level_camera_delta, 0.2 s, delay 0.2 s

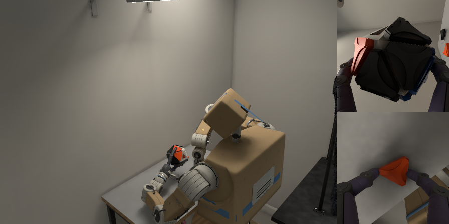R 120 999 1276, -2 100 0, 99 2 -10, 44, tips 0 -30 146, 0 30 146. L 2 866 1402, 52 -28 81, 8 95 29, 115, tips 0 66 148, 0 -66 148. Base. Camera 1020, -2 38 93, 100 5 0

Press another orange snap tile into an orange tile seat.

R523458529498501505485t500510498i500487497 L500500500500500500485t500466503i500541503 B500500500
